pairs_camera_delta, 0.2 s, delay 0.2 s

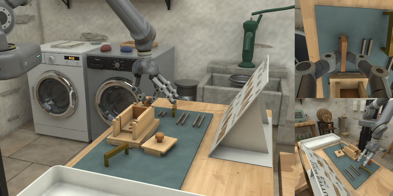R 1 5 1314, 6 95 30, 94 5 -35, 4, tips 0 -16 175, 30 119 162, 0 11 177, -30 119 162. Base. Camera 502, -1 -95 -32

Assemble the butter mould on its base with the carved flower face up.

position x=-1 y=-42 z=-15 grip=-4 thumb thumb_x=+0 thumb_y=+17 thumb_z=-8 index index_x=+0 index_y=-13 index_z=+8 middle middle_x=+0 middle_y=-26 middle_z=-14 ring ring_x=+0 ring_y=-13 ring_z=+8 | base forward=+0 left=+0 turn_left=+0.0
